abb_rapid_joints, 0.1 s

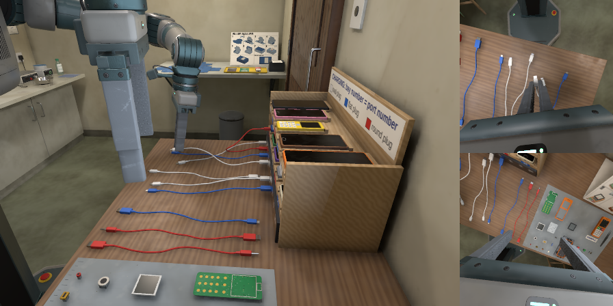R joints -37 124 32 126 -73 67 -127, 465 -355 253, 0 0 -100, 0 -100 0, 128. L joints 78 21 -93 102 87 -85 -92, 511 30 72, -17 -2 -99, -13 99 0, 11. Torso joints 755. Camera 524 -717 416, 16 88 -45, 98 -18 0
T_ROB_R: MoveAbsJ [-37.1,124.0,32.5,126.3,-73.2,67.0,-127.2], vmax, fine, tool0;
T_ROB_R: g_MoveTo 128.0;
T_ROB_L: MoveAbsJ [78.4,21.3,-93.4,102.5,87.3,-85.1,-91.5], vmax, fine, tool0;
T_ROB_L: g_MoveTo 11.0;
Set_torso [754.8];

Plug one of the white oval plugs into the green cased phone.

T_ROB_R: MoveAbsJ [-37.2,124.0,32.5,126.3,-73.3,66.9,-127.2], vmax, fine, tool0;
T_ROB_L: MoveAbsJ [78.6,22.0,-91.7,101.2,88.0,-84.6,-81.3], vmax, fine, tool0;
T_ROB_L: g_MoveTo 0.0;
